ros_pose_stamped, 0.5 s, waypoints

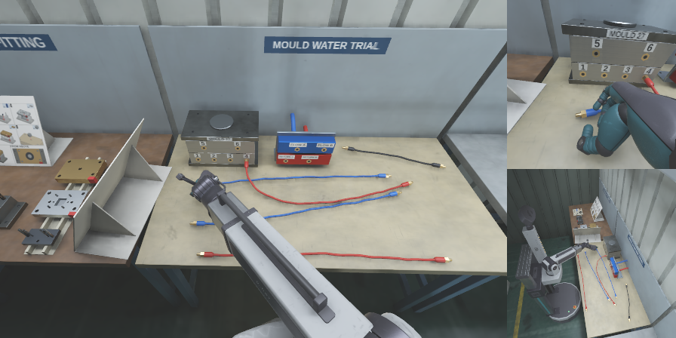R 620 407 47, 12 51 -85, 94 -32 -6, 15, tips 17 24 104, 17 71 105, 6 37 87, -8 32 78, -18 32 70. Base. Camera 33 175 822, 66 1 -75, 2 -100 0
pose: {position: {x: 0.6204, y: 0.4070, z: 0.0468}, orientation: {x: -0.787, y: -0.553, z: -0.205, w: 0.181}}
gripper: {position: 0.0149}
thumb: {thumb_x: 0.0173, thumb_y: 0.0238, thumb_z: 0.1040}
index: {index_x: 0.0172, index_y: 0.0707, index_z: 0.1049}
middle: {middle_x: 0.0064, middle_y: 0.0367, middle_z: 0.0873}
ring: {ring_x: -0.0084, ring_y: 0.0315, ring_z: 0.0784}
little: {little_x: -0.0181, little_y: 0.0322, little_z: 0.0703}
base: {forward: 0.0000, left: 0.0000, turn_left: 0.000}

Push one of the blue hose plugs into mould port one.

pose: {position: {x: 0.6195, y: 0.4065, z: 0.0476}, orientation: {x: -0.787, y: -0.553, z: -0.205, w: 0.182}}
index: {index_x: 0.0170, index_y: 0.0708, index_z: 0.1048}
middle: {middle_x: 0.0064, middle_y: 0.0366, middle_z: 0.0880}
ring: {ring_x: -0.0083, ring_y: 0.0314, ring_z: 0.0781}
little: {little_x: -0.0177, little_y: 0.0319, little_z: 0.0701}
base: {forward: 0.0524, left: 0.0023, turn_left: 0.000}
